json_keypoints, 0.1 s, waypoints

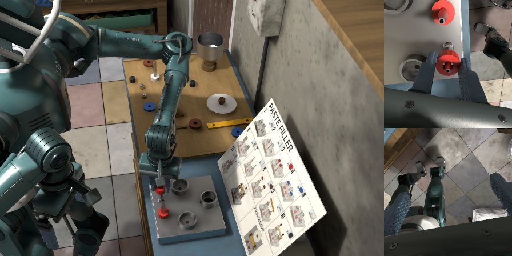R 310 -279 389, 0 0 -100, 0 -100 0, 110. L 382 66 104, 0 1 -100, -99 -14 0, 30. Base. Camera 695 -754 1227, -19 68 -71, 95 30 3
{"right": {"points": [309.7, -279.5, 509.0, 309.7, -214.4, 389.0, 309.7, -344.4, 389.0]}, "left": {"points": [382.1, 64.8, 224.1, 356.6, 63.0, 104.2, 406.6, 70.0, 104.1]}, "base": [0.0, 0.0, 0.000]}

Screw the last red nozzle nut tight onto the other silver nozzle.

{"right": {"points": [309.4, -279.1, 508.4, 309.4, -214.0, 388.4, 309.4, -344.0, 388.4]}, "left": {"points": [381.3, 65.0, 202.5, 371.1, 65.3, 82.5, 390.9, 68.1, 82.5]}, "base": [0.6, 0.4, 0.000]}
